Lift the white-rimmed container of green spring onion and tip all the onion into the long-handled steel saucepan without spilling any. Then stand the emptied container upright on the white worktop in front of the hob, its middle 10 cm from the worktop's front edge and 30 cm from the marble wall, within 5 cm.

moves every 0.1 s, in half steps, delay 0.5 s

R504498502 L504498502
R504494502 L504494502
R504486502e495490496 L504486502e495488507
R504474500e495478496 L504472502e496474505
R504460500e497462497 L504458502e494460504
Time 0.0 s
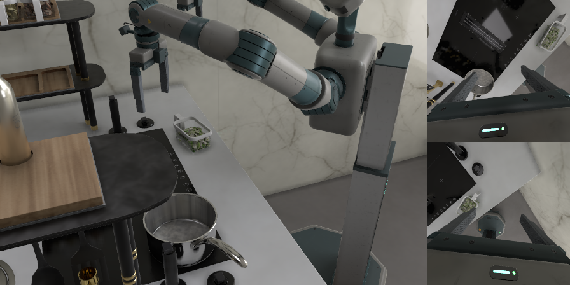C533 R476663698500600500543500590128e549627729 L452660551500600500543500590128e521604502

R506446502e495452496 L504444500e496450505
R506434502e497442492 L504434500e495442507
R504430502e496440489 L504430502e496438509
R504434500e495442491 L504434502e494440508
R504442502e496446494 L504440502e495442507
R504444502e495446496 L504442502e493446506
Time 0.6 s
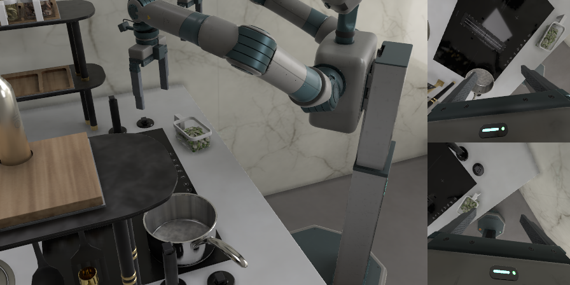C533 R476660698500600500543500590128e549624729 L452656551500600500543500590128e521600502

R504444502e495446496 L504442502e493446506
R504442502e496446494 L504442502e494444504
R504442502e495446496 L504442500e496444505
R504444500e495448496 L504444500e496444505
R504444500e496446494 L504442502e495444507
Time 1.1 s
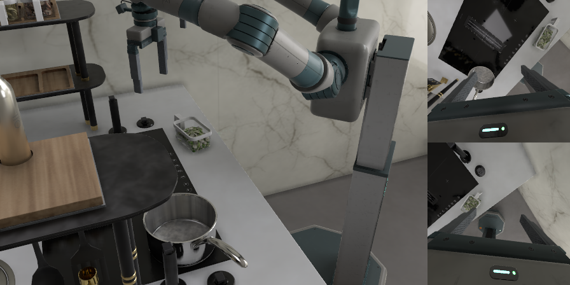C533 R476645698500600500543500590128e549609728 L452642551500600500543500590128e522586502

R504444502e496448494 L504444502e495446507
R504444502e496448494 L504442502e495446507
R504448502e495450496 L504446502e494448504
R504446500e495448496 L504444502e493446506
R504448502e494450498 L506446502e494446504
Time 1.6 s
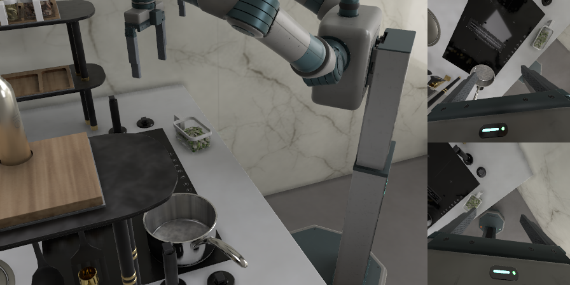C533 R476635698500600500543500590128e549599728 L452632551500600500543500590128e522577502

R506454502e496454500 L506452502e493448501
R506466502e496466500 L504466502e493460501
L504480502
hold
hold
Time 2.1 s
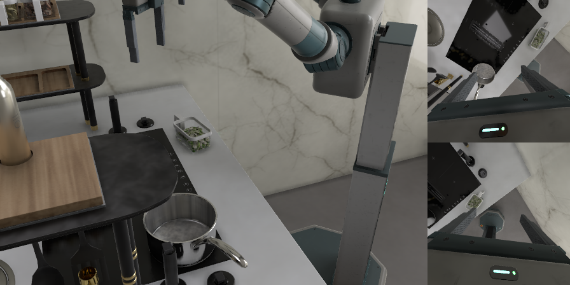C533 R476624698500600500543500590128e549588728 L452620551500600500543500590128e522565502

hold
L510512507505502504500
L518532514509504510500
L525558522515506515500
R504496500 L531576529522510520500
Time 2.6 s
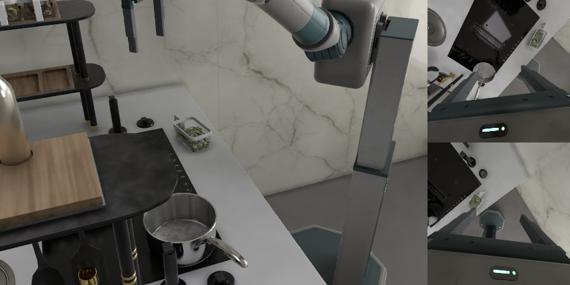C533 R476618698500600500543500590128e549581729 L452614551500600500543500590128e521558502

L536594537527514523500
L541608546530518526500
L542614555532522527500
L541618561532526527500
L538618564530528526500
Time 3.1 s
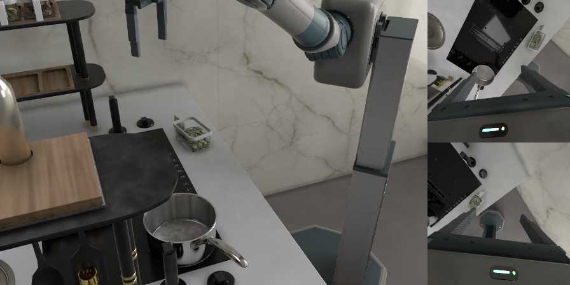C533 R476618698500600500543500590128e549581729 L454621553494600505545498589128e524565493

L535618565530528526500
L533616569530526526500
L530614572530526526500e514734487
L527614573530524526500e526716505
L525614574528522525500e541692511
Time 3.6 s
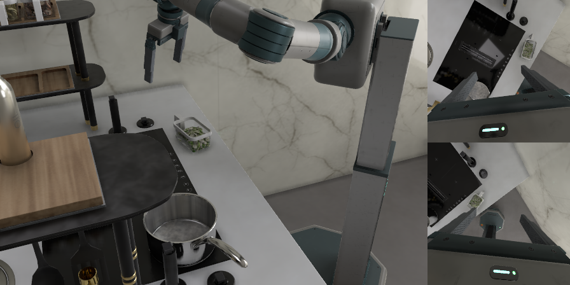C533 R476617697500600500543500590128e549581729 L461642561480595526557490582128e527588478

L524612576526518525500
L524610580523514523500
L523606582519510521500
L523606584515508520500e534632547
L523604588511504516500e528636562
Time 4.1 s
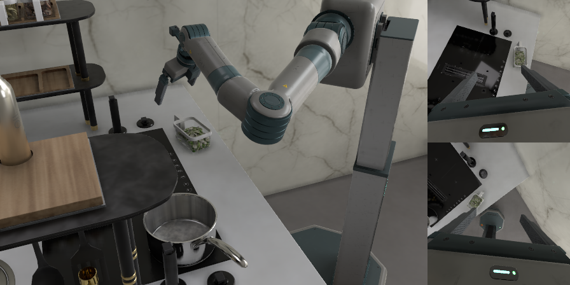C533 R476617698500600500543500590128e549581729 L466667575471582550574486566128e529635472

L526602592507502514500e524636576
L529598595502500512500e517630586
L530598596497500507500e513622595
L533596595491500505500e508612603
L534594593488502503500e506602607
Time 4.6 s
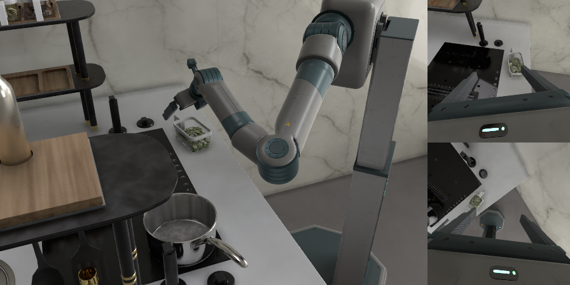C533 R476617698500600500543500590128e549581729 L470690592464567565582489556128e538666478

L533584586485502500500
L529572578486502498500
L525556563487500499500
L521544548490500498500
L516526529492500499500
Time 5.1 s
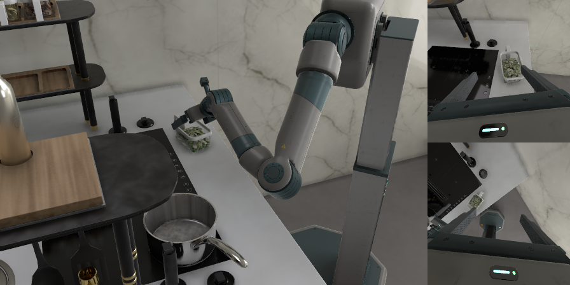C533 R476617698500600500543500590128e549581729 L475712611460564566583494555128e542692495

hold
hold
hold
L502498501
hold
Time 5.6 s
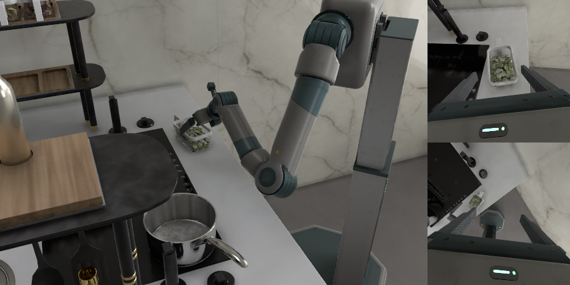C533 R476617698500600500543500590128e549581729 L481727626461570560584500555128e543707513

hold
hold
L504496500
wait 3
L497512512
L491528520
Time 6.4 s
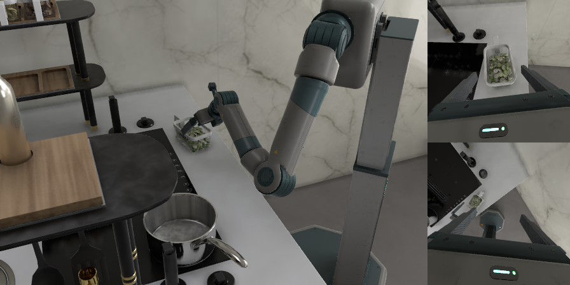C533 R476617698500600500543500590128e549581729 L482729628461571559584500555128e543708516

L485546530
L484554532
L485552530
L486544527
L489534519
L494526515
hold
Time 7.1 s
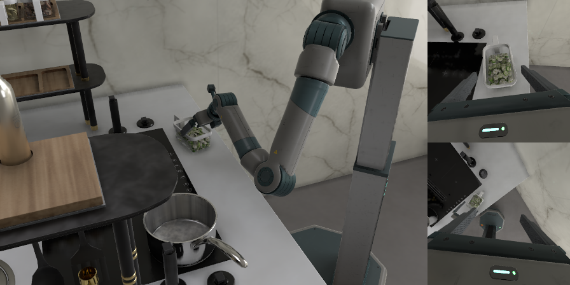C533 R476617698500600500543500590128e549581729 L480734631462571559584500555128e543711520

L500506504
hold
L502498501502500501460
L502498501502500501460
L502498501500500500460
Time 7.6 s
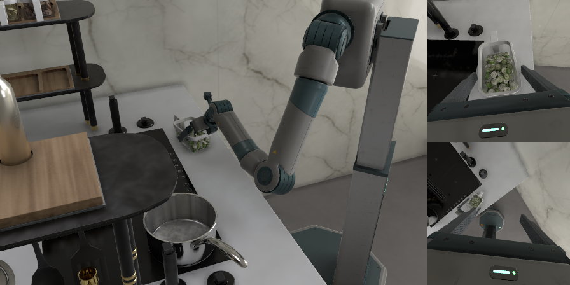C533 R476617698500600500543500590128e549581729 L477742636462571559584500555128e544713523

L502498501500500500490
L502498501500500500490
L502498501500500500490
hold
hold
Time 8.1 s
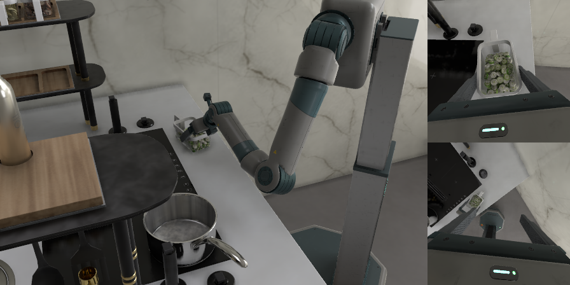C533 R476617698500600500543500590128e549581729 L477743636461571559584500555102e544713524

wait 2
L503480499
L502458496
L500430491
L497410481
L494394465
L489386445
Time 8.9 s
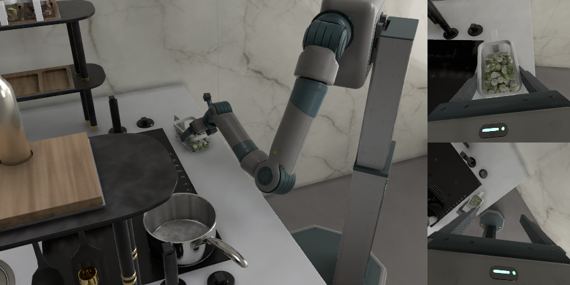C533 R476617698500600500543500590128e549581729 L477743636461571559584500555103e544713524

L485390424499498502500
L483398408e472436425
L484410395502496501500
L484420386502496501500
L484430380502494501500
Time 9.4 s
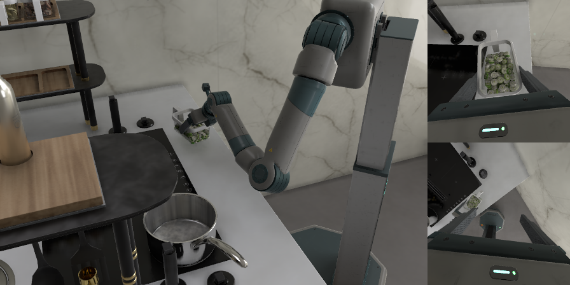C533 R476617698500600500543500590128e549581729 L476730633462571559584500555103e538709522

L485440374499494502500
L486448372499494502500e541402389
L489454369499492502500e556406396
L490460367500492500500e569418410
L493466366499490502500
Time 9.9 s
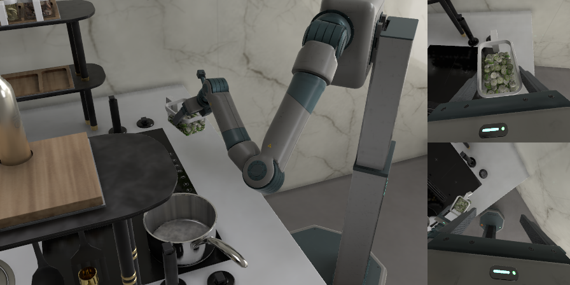C533 R476617698500600500543500590128e549581729 L472710614461571558583500556103e533695505

L493472364499490502500
L496476363499488502500
L495480361499488502500
L498484359500488500500
L501488357497486501500
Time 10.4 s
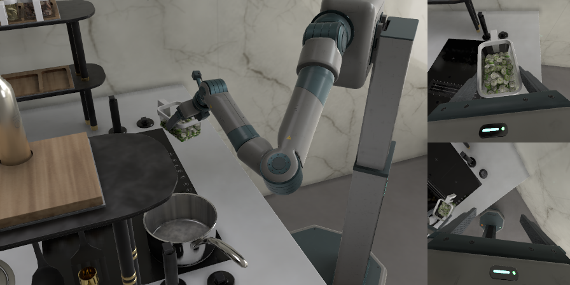C533 R476617698500600500543500590128e549581729 L468699584458571557580499560103e547673478

L504490356496486500500
L506494355490484502500
L506496355483484504500
L510500352474482504500
L512502351470482504500
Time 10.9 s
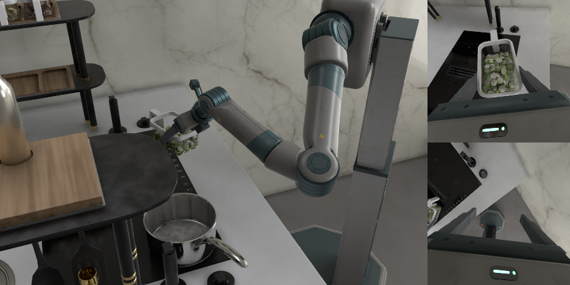C533 R476617698500600500543500590128e549581729 L467695558454571554576500565103e563670472

L513504349466482503500
L518506349466482503500
L521508350464480502500
L524508349464480502500e538510508
L529510351465480500500e533524514
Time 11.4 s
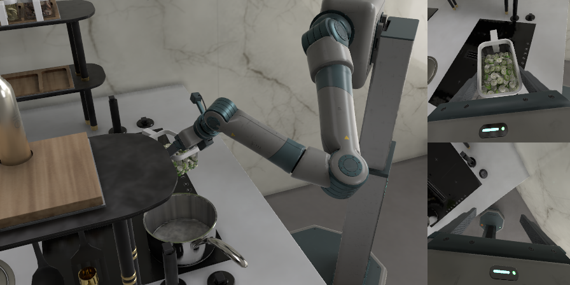C533 R476617697500600500543500590128e549581729 L467694528448574543569506572103e578670470

L532512355467480501500
L533512368472484499500
L534510386478488499500
L531510409486492498500e521516511
L527506433e509534519
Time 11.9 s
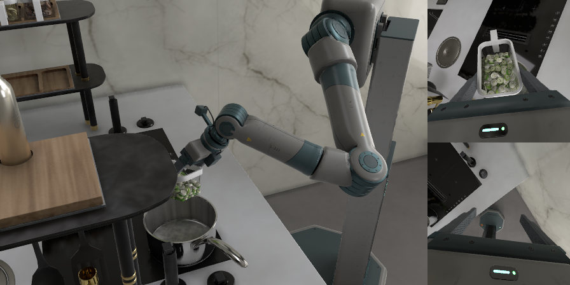C533 R476617698500600500543500590128e549581729 L470695497443580517559526577103e588668469

L517504460e501532518
Le497520512
hold
hold
hold
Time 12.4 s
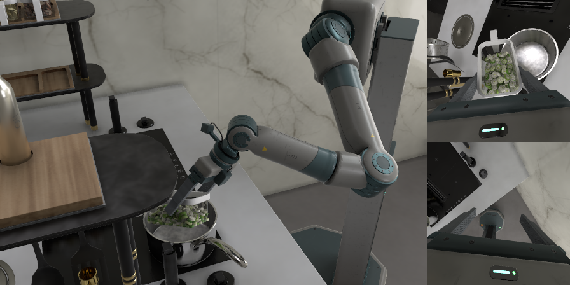C533 R476617697500600500543500590128e549581729 L475698471442582496551540576103e595671471

hold
hold
L501492503491504500500
L498488504482508501500
L496482505471510501500
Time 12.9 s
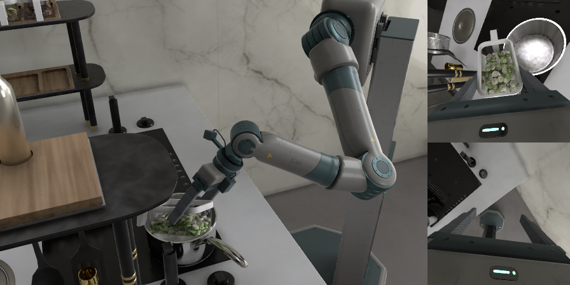C533 R476617698500600500543500590128e549581729 L477699466443582494551541576103e595675474

L495480507463512499500
L494480508459514500500
L493482512456516501500e488498497
L494484513455516502500e488518508
L495486515455516504500e491520511
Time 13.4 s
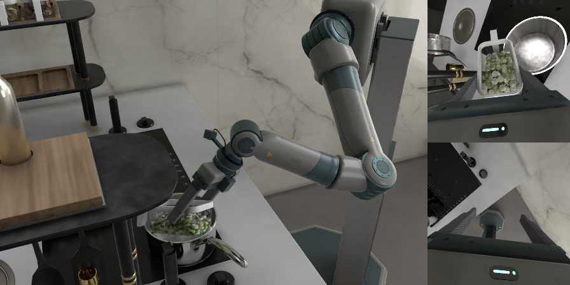C533 R476617697500600500543500590128e549581729 L477698466443582492552544573103e595674473

L497488518455516504500e499510506
L498488521455516504500
L499492523456516505500
L500494526456514505500
L500498526460512507500
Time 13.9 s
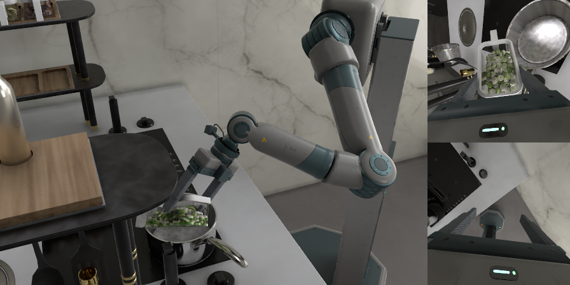C533 R476617698500600500543500590128e549581729 L475696467441577474558562552103e594672472

L502500525462512507500
L502500525466512507500
L505500524469510506500
L505498524471508507500
L506500522471508507500
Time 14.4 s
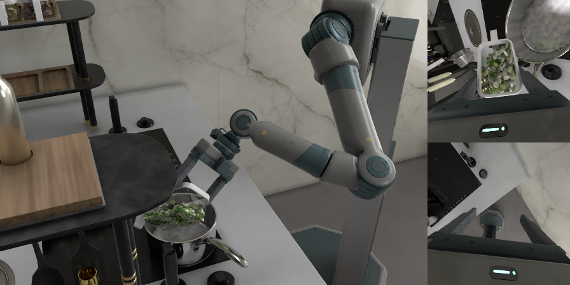C533 R476617698500600500543500590128e549581729 L473694471436563457560576522103e595674473

L506498522471508507500
L506498522471508507500
L506496522473506508500
L508496523473506508500
L508494523473504508500e500522515
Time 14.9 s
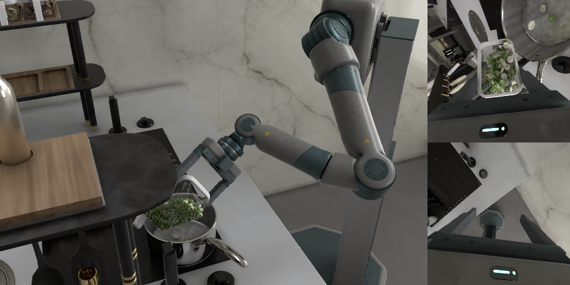C533 R476617698500600500543500590128e549581729 L473695476430548448558582498103e597676475

L508494523472502510500e499522517
L509494524472502510500e498524519
L509496524472500510500
L509496524473500508500
L509496526473500508500
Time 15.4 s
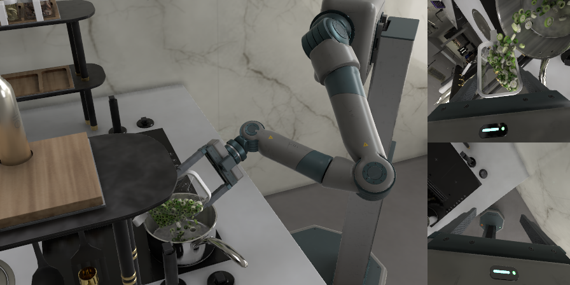C533 R476617698500600500543500590128e549581729 L474695480425533443553582478103e599681478

L509498524471500507500
L509500524471500507500
L509500524470500509500
L509500524472500510500
L509502524473500508500
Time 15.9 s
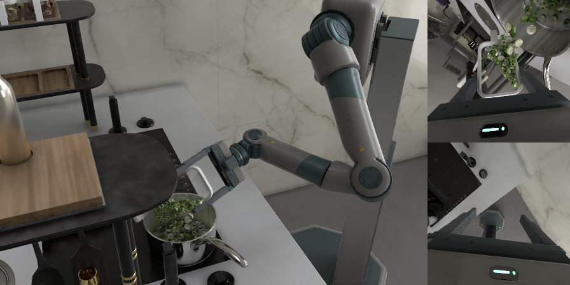C533 R476617698500600500543500590128e549581729 L475695485423516438548579461102e600686482

L509502524473500508500
L509502524473502508500e496514514
L508504523473502508500e494514513
L507504518475500507500e493512510
L506504516481500505500
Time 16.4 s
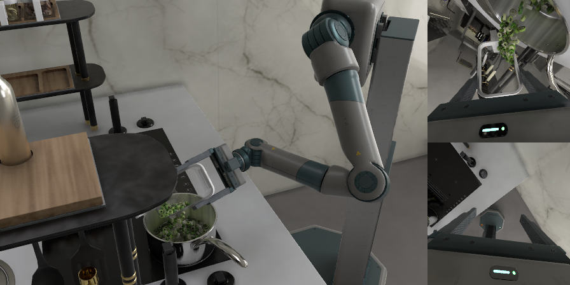C533 R476617698500600500543500590128e549581729 L476695489423499436544571445102e601692488

L507502509488500503500
hold
hold
hold
hold
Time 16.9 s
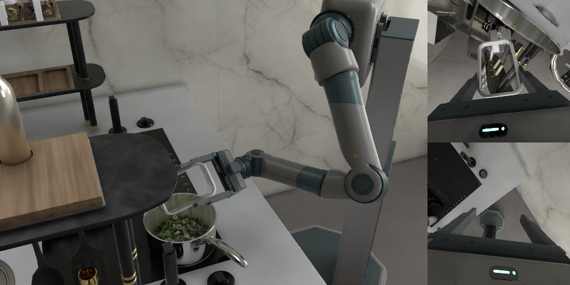C533 R476617698500600500543500590128e549581729 L478697494423482439540561432102e601695491

L502496501
hold
hold
L487480514
L470466529502502501500
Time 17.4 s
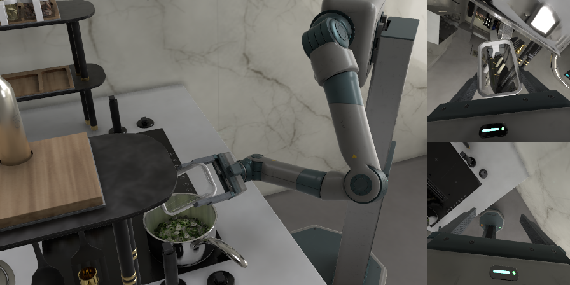C533 R476617698500600500543500590128e549581729 L478697495423478440539558429102e601696492

L447452553512504498500
L430450572519508495500e415534520
L421456588529512493500e401536527
L419466596535516489500e394536533
L423476602540518487500e392536543
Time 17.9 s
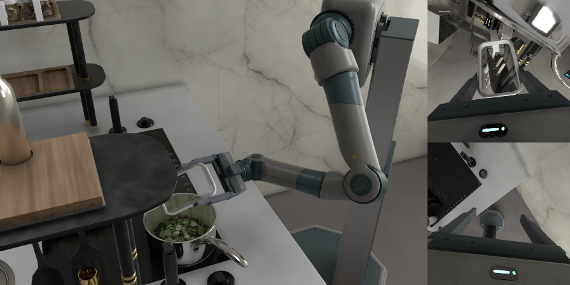C533 R476617698500600500543500590128e549581729 L477697495423478440539558429102e600696492

L428482606541518485500e389536550
L431490610542518483500
L434494613540518483500
L438500617540518483500
L443502621541516481500
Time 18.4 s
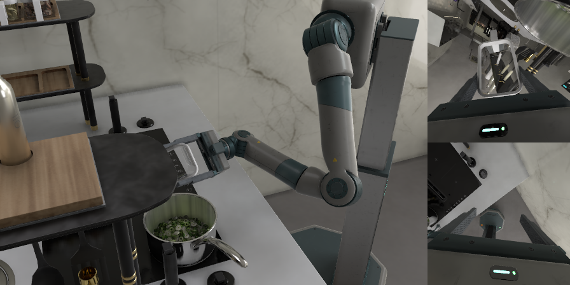C533 R476617698500600500543500590128e549581729 L463689509420491441539567437102e584703497

L449506624541516481500
L453508628542516479500
L457512630540516478500
L463514630540514478500
L469516633540514478500
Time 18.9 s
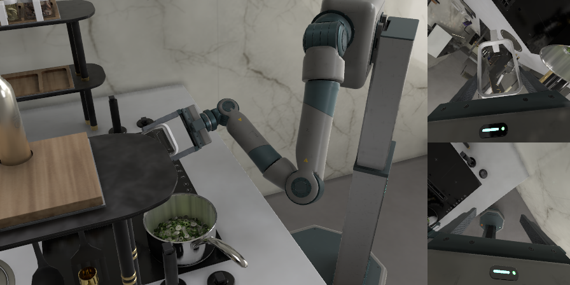C533 R476617698500600500543500590128e549581729 L448687532414518452541579454102e561711510

L473518634541514476500
L478520636539514475500
L482522636537514475500
L488522639538512473500
L492524638538512473500e463490615
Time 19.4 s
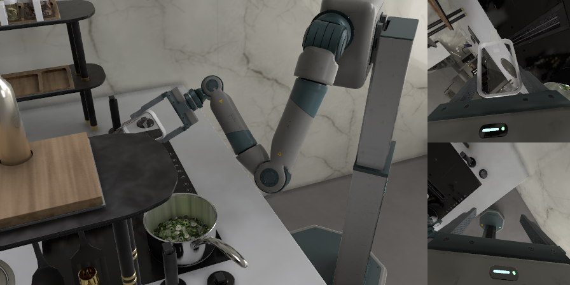C533 R476617698500600500543500590128e549581729 L438690558415543470551582473102e541715531

L499526639538512473500e472490614
L504528637538512473500e481488609
L510528637537510470500e485486605
L513530636537510470500e489484602
L517530638537510470500e495484598
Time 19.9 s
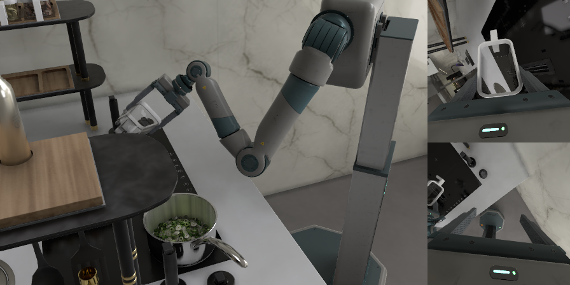C533 R476617698500600500543500590128e549581729 L432696586423564493564576490102e529714553

L522532636537510470500e502484592
L526534636535508469500e505484589
L530536633536508468500e509484585
L534538632534508467500e513484582
L538540630534508467500e517484577
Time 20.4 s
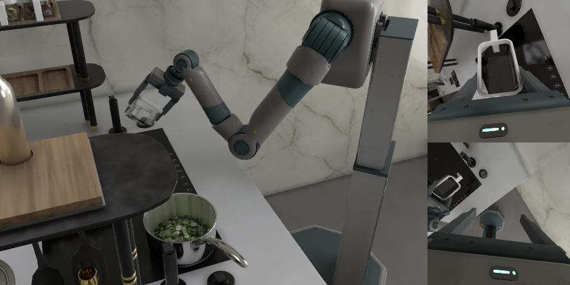C533 R476617698500600500543500590128e549581729 L433702615439577517579561503102e525712576

L542540629534508467500
L546544626534506467500
L549548624534506467500e520492545
L551552620531506468500e518496529
L553560614527504473500
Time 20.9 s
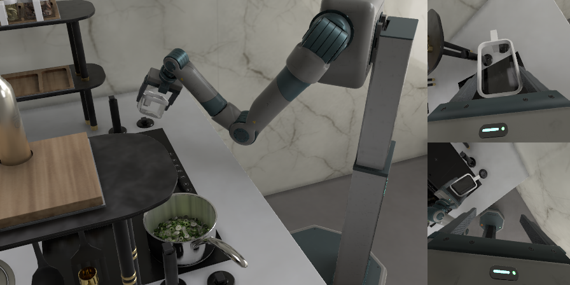C533 R476617698500600500543500590128e549581729 L437710643460582541591539511102e527709594

L553566608523504477500e523504517
L549574593515502485500e524510506
L542578575e523512501
L532574551
L523566532
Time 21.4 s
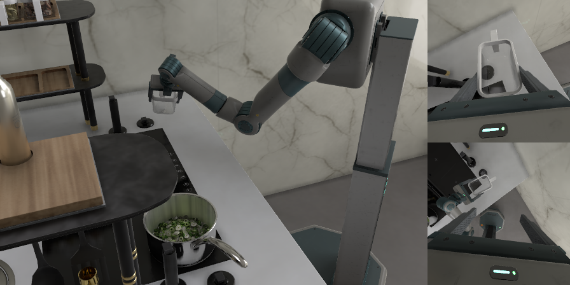C533 R476617698500600500543500590128e549581729 L446720670482577562598513513102e531707606

L513550514
L507534505
L504518502
hold
hold
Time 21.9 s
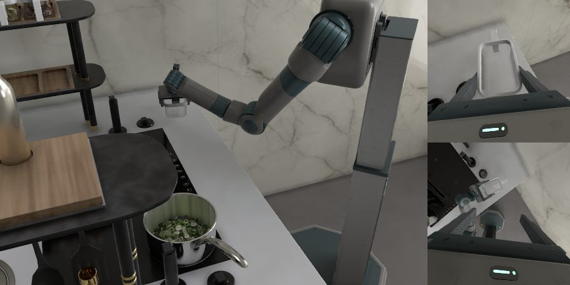C533 R476617698500600500543500590128e549581729 L455736689492571570599500512102e537709609

hold
L501502498500500500526
hold
hold
hold
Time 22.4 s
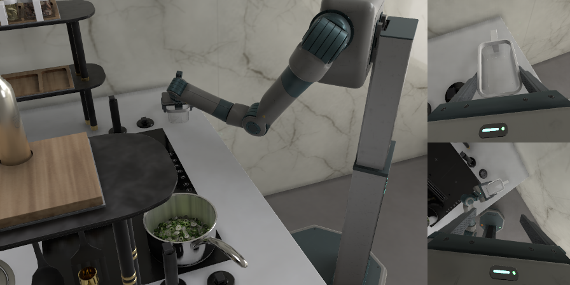C533 R476617698500600500543500590128e549581729 L457743692492571570599500512102e539710608

L503496497
L505486489
L504472480
L505454467
L507442459
L509428449
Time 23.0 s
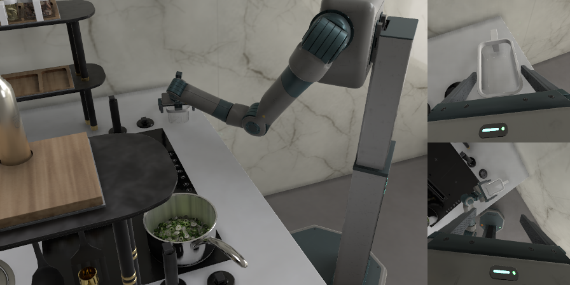C533 R476618698500600500543500590128e549581729 L457743692492571570599500512128e539710608

L509418443e488498488
L508414440e485496489
L509418443
L508430451
L506444461
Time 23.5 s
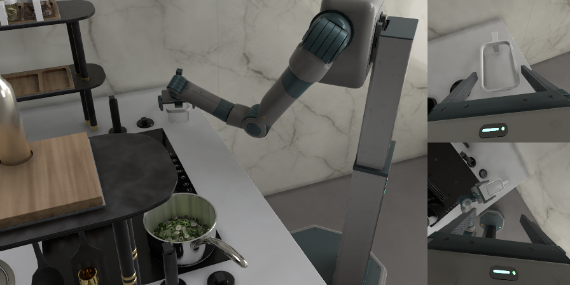C533 R476617698500600500543500590128e549581729 L457737687491571570599500512128e539711606

L504464476
hold
hold
hold
hold
